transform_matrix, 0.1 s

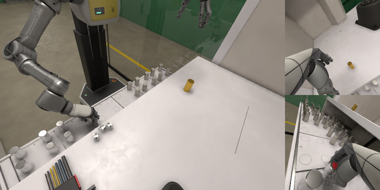R 534 -437 730, 2 9 -100, 63 77 8, 29, tips 15 28 135, 25 73 136, 6 72 136, -11 71 131. L 691 54 1211, 0 0 -100, -100 0 0, 104, tips 9 10 133, 25 -112 135, 6 -113 135, -11 -113 131. Camera 962 -581 1378, -40 56 -72, 73 68 12
right matrix: -0.776 0.631 0.022 0.534 0.630 0.772 0.090 -0.437 0.040 0.083 -0.996 0.730; gripper: 0.029; thumb: 0.015 0.028 0.135; index: 0.025 0.073 0.136; middle: 0.006 0.072 0.136; ring: -0.011 0.071 0.131
left matrix: 0.001 -1.000 -0.002 0.691 -1.000 -0.001 0.002 0.054 -0.002 0.002 -1.000 1.211; gripper: 0.104; thumb: 0.009 0.010 0.133; index: 0.025 -0.112 0.135; middle: 0.006 -0.113 0.135; ring: -0.011 -0.113 0.131

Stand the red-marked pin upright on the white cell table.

right matrix: -0.776 0.631 0.021 0.533 0.630 0.772 0.090 -0.437 0.040 0.083 -0.996 0.729; gripper: 0.012; thumb: 0.018 0.061 0.121; index: 0.023 0.056 0.129; middle: 0.006 0.066 0.132; ring: -0.011 0.072 0.131
left matrix: 0.001 -1.000 -0.001 0.691 -1.000 -0.001 0.001 0.054 -0.001 0.001 -1.000 1.211
